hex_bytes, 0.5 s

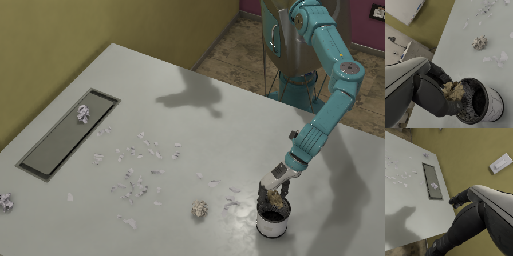R -34 933 1423, 0 100 0, -97 0 -26, 96, tips 15 -12 123, 21 106 124, 4 106 125. L 166 1191 742, 6 99 -14, 92 0 40, 31, tips 15 -21 124, 21 -66 125, 5 -68 125. Camera 1344, -4 76 65, 100 6 0

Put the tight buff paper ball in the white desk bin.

7FF80080080080080000080080080080080080080080080086D823995800800800D3E800800800800800800800800800
